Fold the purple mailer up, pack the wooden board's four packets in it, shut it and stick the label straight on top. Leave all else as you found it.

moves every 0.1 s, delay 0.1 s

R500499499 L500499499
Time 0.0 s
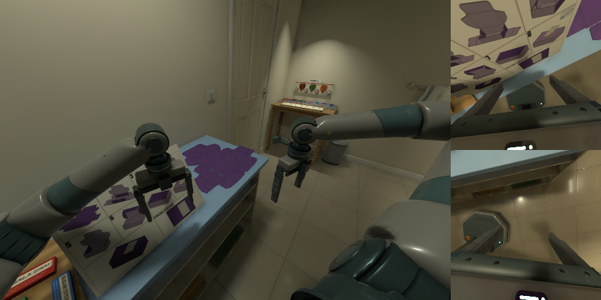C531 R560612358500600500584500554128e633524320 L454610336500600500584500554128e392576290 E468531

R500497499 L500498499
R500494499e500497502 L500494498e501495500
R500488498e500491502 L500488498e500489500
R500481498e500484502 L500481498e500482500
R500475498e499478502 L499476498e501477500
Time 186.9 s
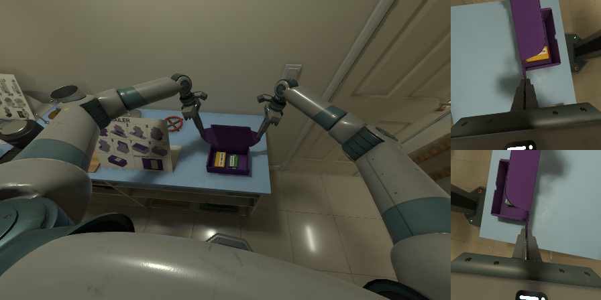C554 R543651383475596490506512599003e603586315 L469651389523596486487488401002e393577339 E512554

R501500499
hold
R501500498501502499500 L501499498501498500500
R500499492503512498500e513502492 L501498493503489500500
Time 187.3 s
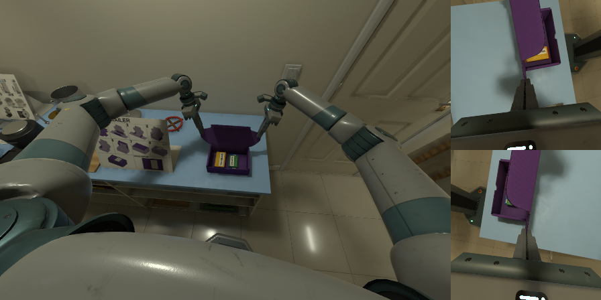C554 R543651383475596489506512599002e603586316 L469651390523596485487488402002e393577340 E512554

R499499485505523497500e525506484 L501497486505477501500
R497499479507535496500 L502497479507465502500
R494499475507543497500 L503497474507457502500
R491499476505550497500 L507498474505451502500
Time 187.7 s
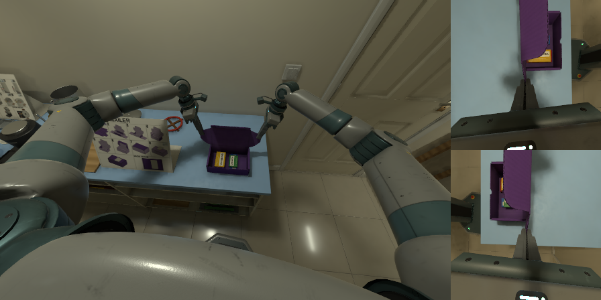C554 R543651381476597496520509598002e610587311 L469651387523597492502492400002e387577336 E512554

R488498479501553498500 L510498477501448501500
R485498484498555498500 L514498481499445501500
R482498487497555498500 L517498484497445502500
R480498490497556498500 L519498487498444502500
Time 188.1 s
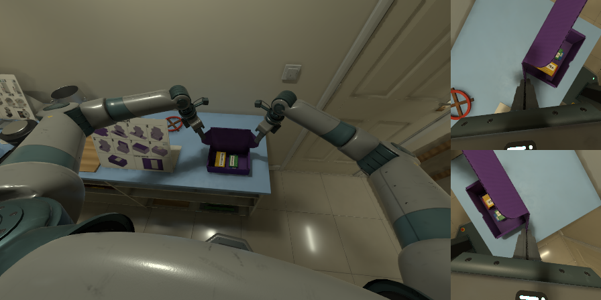C554 R540650374484598515574502567002e614592307 L471650380519597512560498420002e383579333 E512554

R478499491499555498500 L520498489499445502500e532513515
R478500492501552498500 L520499489501448501500
R480502492505545499500 L518501489505455500500
R486506488512531499500 L512505486512469498500
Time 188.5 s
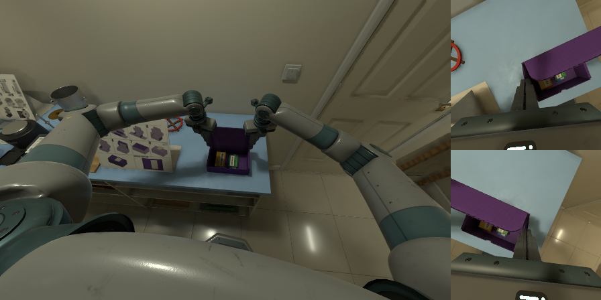C554 R533650371497598519599500511002e604597310 L477650376506598519595499470002e392583337 E512554

R492510483520516499500 L506509483519483497500
R496515477527506498500 L502514478526494496500
R497519475531501498500e517532468 L499519474531498496500
R498522475534499497500e516534465 L498522474533500497500e492539474
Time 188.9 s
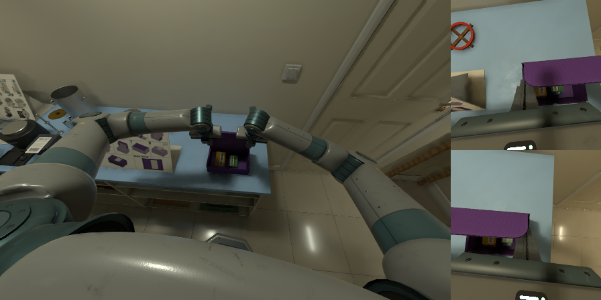C554 R529653367506592538599500484002e601605306 L480653371502592539600499497002e395591335 E512554

R499523478534498496500e513535463 L498524476534501497500e496538475
R500523480533498496500e508535463 L499524480533502497500e500538475
R500523483532499496500e503534464 L500523483531501497500e503539473
R500521486529500497500e499531468 L500521487528501497500e505538474
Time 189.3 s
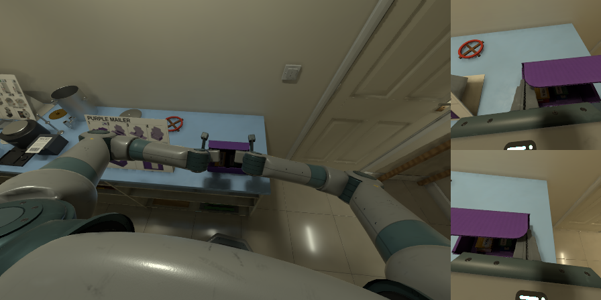C554 R529660361508571570599503486002e606617295 L479661365505571570600497496002e392603328 E512554

R499518490525500498516 L500518490524500497500e506533477
R499512493517500498500 L500512493517501498500
R499506496
hold
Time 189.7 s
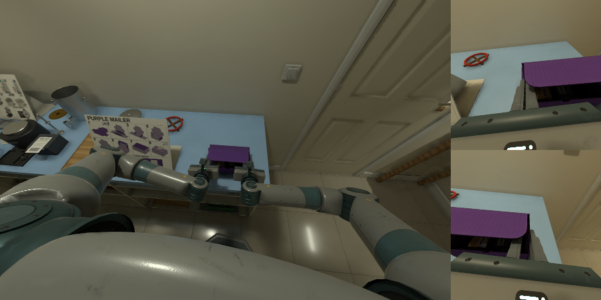C554 R529666357509548587599504487018e606625286 L479667362507548588600496494002e394615320 E512554

R500499497
R498492483
R499484468500499500507
R512477466498496498500e521493491
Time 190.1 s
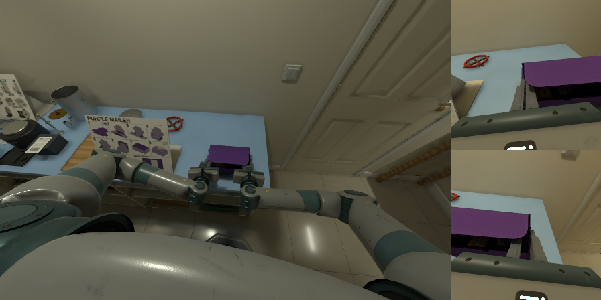C554 R528667356510546588599504487018e605627284 L479667361507545589600496494002e394615319 E512554

R528475476495492495507e542475495
R532470490489483490500e556450508
R525466497483474485506e558431520
R511462500479467482500e550417533
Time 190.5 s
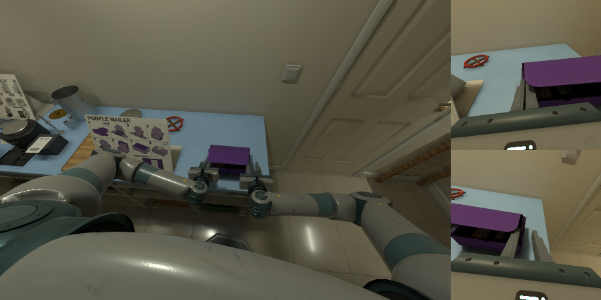C554 R534659348504550587600499496032e616621283 L479668361508545589600496494002e394615319 E512554

R500460500477464480507e538409540
R490461501475462480500e522405545
R483463502475462480507e508404547
R475471504474462480500
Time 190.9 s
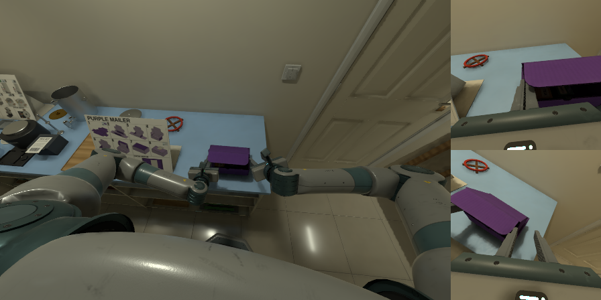C554 R536648348487570571592481535045e628595294 L479668361507546589600496494002e394615319 E512554

R469479506475462479500
R464487508475462479500
R462492509475463480500
R461495510475463480500
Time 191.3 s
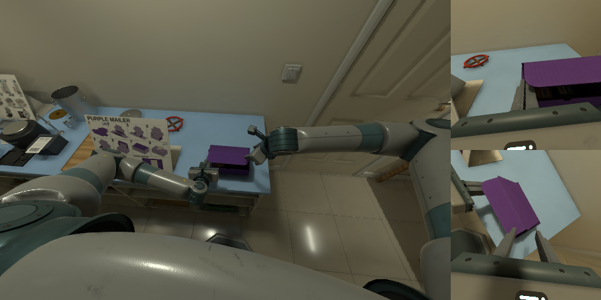C554 R527641350482589541563478575052e622568310 L479668361507546589600496494002e394615319 E512554

R461497510475464481505
R466498508479468483500
R473499504483475487500
R484499501490484492497
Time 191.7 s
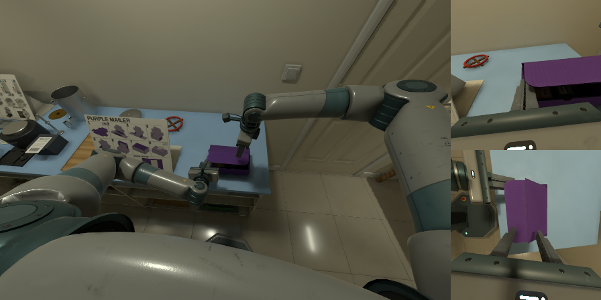C554 R515640354493599510524492597057e600555324 L479668361507546589600496494002e394615319 E512554

R492499499495491496500
hold
hold
hold
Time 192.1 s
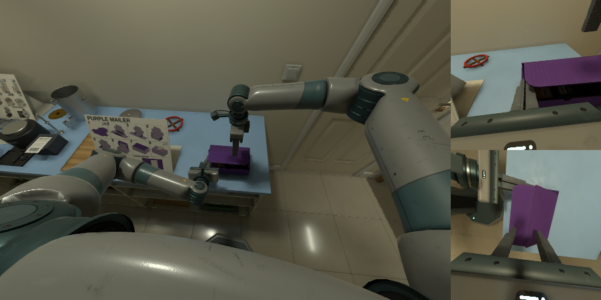C554 R511640354500600500509500600054e590554328 L479668361507546589600496494002e395615319 E512554

R500500499500500500500
hold
hold
R501499498
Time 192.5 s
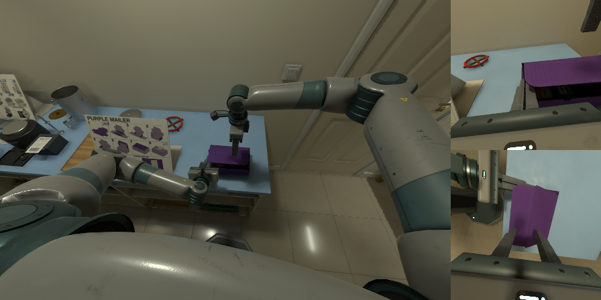C554 R511640354500600500509500600054e589554328 L479668361508546589600496494002e394615319 E512554

hold
R501504498
R501514497
R502525497
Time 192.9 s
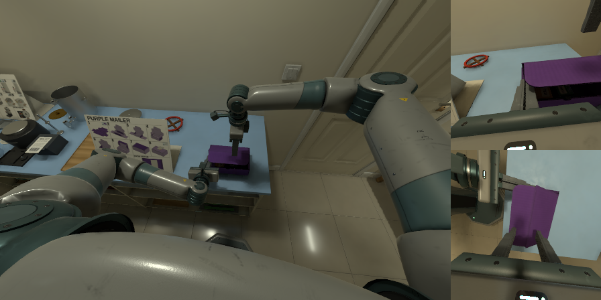C554 R511640354500600500509500600054e589554328 L479668361507546589600496494002e394615319 E512554

R503532496
R504529498 L501499499500500500516
R502519498
hold
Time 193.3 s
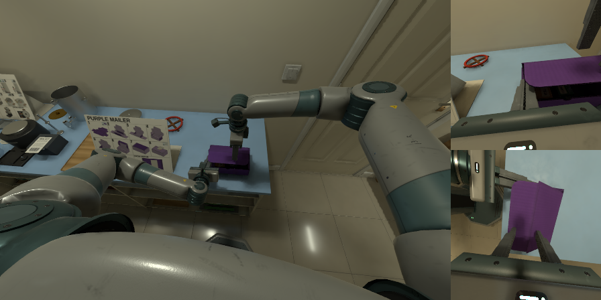C554 R511650354500600500509500600054e589560327 L479668361507546589600496494010e394615319 E512554

R501503498
R501501498 L500495491
L498486475
L488479469500500499497e489499493
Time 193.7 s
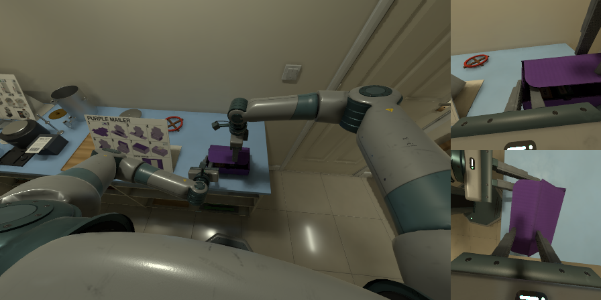C554 R511652354500600500509500600054e589562327 L479667361507546589600496494018e394615319 E512554

L470476480498500499507e468481493
L460477502492502498497e451458498
L463476521483504497500e444436505
L476476532475506495500
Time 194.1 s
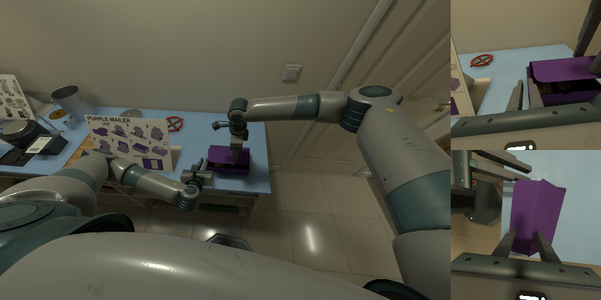C554 R511652354500600500509500600054e589562327 L472661354509548587600495493012e386611317 E512554

L493478537470507494500
L506482539468508493496
L519491538467508493500
L529499536467508492500e511456529
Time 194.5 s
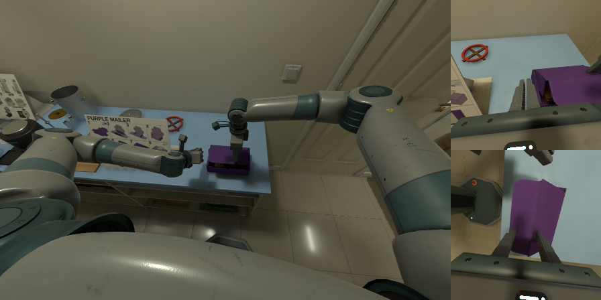C554 R512652354500600500509500600054e590562327 L467655366517571569598487489006e373588321 E512554

L536506533466508492500e524466534
L538510532467507492500e534475536
L538511531468507492494e542491534
L538512530469507492500e547504531
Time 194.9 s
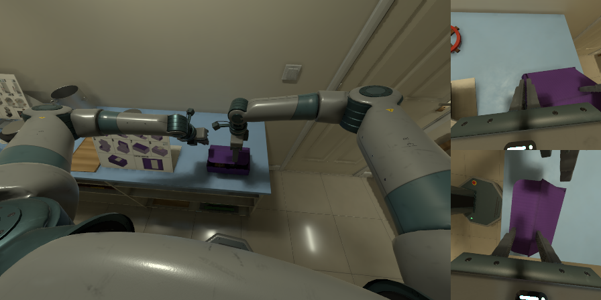C554 R512652353500600500509500600054e590562327 L476657378528589536596475487006e378576330 E512554

L538513527469507492500e555514530
L539515524470507492500
L543521518473506493500
L548528513478506494500
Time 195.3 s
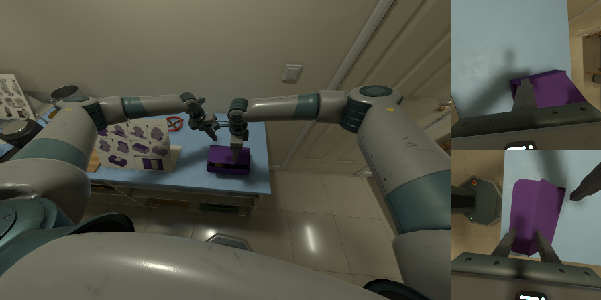C554 R512652353500600500509500600054e590561327 L488662388537593502592463491000e394578340 E512554

L551536504485504496500
L550540496
L542537491
L532529490
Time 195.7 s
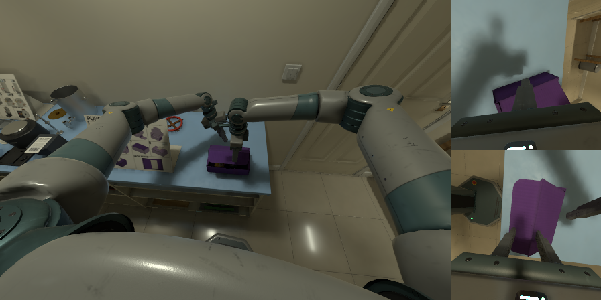C554 R511652353500600500509500600054e589561327 L503672391542588480590456494000e417588345 E512554

L520518493
hold
L504503498
hold
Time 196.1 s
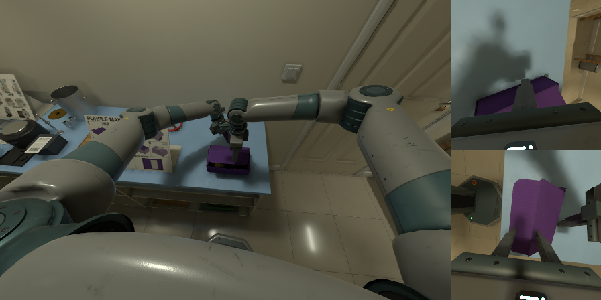C554 R511652353500600500509500600054e589561327 L511680389542588480590456495000e425593345 E512554

hold
hold
R501504503502500500500 L499500491e498498500
R501508506505500499500 L497500485500499500500
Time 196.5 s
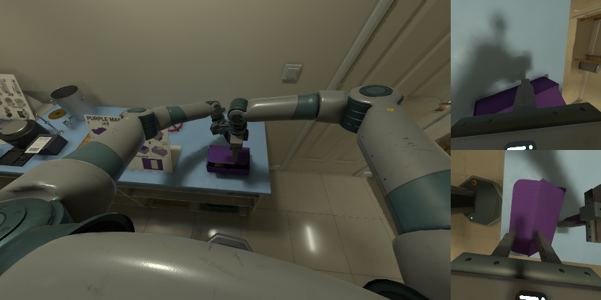C554 R511652353500600500509500600054e589561327 L512680389542589480590456495000e425593345 E512554

R501512508509500499500 L497500486
R501513507513500498500e499502500 L498499491
R501515507514500499500e498505500
R502516508512500499500
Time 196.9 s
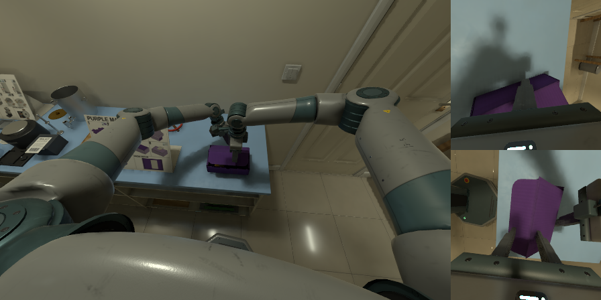C554 R512655355501600507509493599055e589563327 L511681386542589481590456495000e422592345 E512554

R502518509508500500500
R502520509506500499500
R502520505510500499500
R502520500515500498500
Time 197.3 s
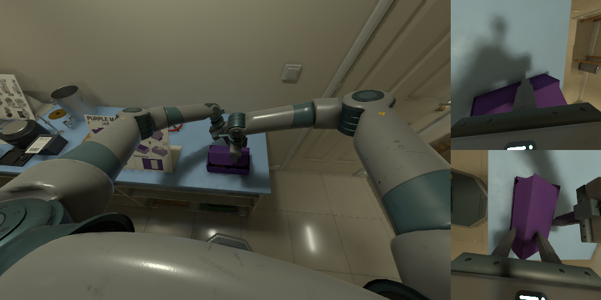C554 R512661358502598518509482598055e588565327 L511680386542589481590456495000e422592345 E512554

R501519495520500498500
R500517495522500498500
R500512495517500499500
hold
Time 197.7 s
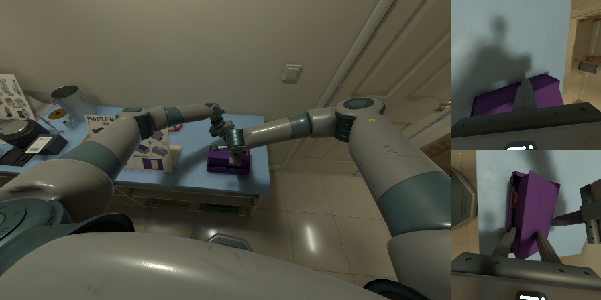C554 R512667358504593536508464593055e587571326 L511680386542589481590456495000e422592345 E512554

hold
hold
R500500500500500500497
R500500500500500500509
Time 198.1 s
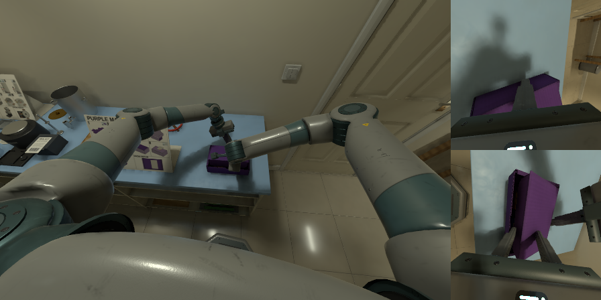C554 R512668357504590543508456590055e587573326 L511681386542589481590456495000e422592345 E512554

hold
hold
R501501495487499501500
R501502491474499502500
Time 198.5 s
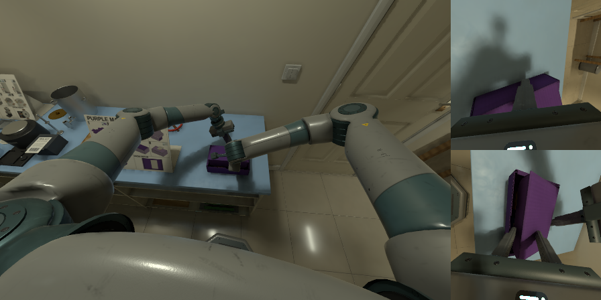C554 R512668357504590543508456590055e587573326 L511681386542589481590456495000e422592345 E512554

R500503490464499503500
R499505491462500503500
R498507494465500504500
R498508495470500504500e482512502 L501499500
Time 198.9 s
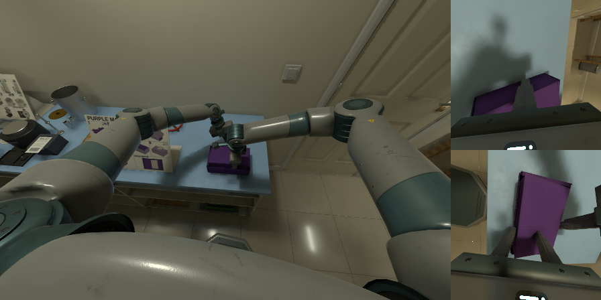C554 R512669355502599513507486599055e587570327 L511681385542589481590456495000e422592345 E512554

R498507496480500503500e485512501 L502496507
R499503497 L500491514
R500489497 L486480518
R503473496499501500500 L471470517
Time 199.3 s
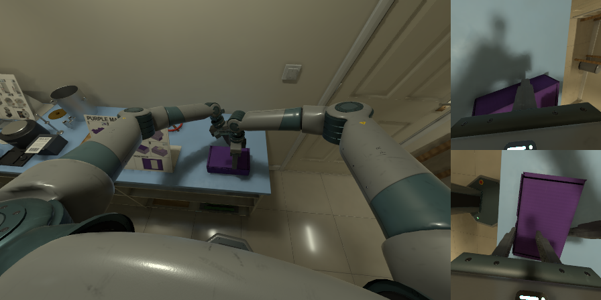C554 R512672354500599487507513599054e583573326 L511680387542589480590456495000e423592345 E512554

R516459494500504500500 L457463513
R529453491501509500500 L450461509
R541452487502520499500e551467489 L448461504e459476496
R548455483503531499500e556467484 L447463500
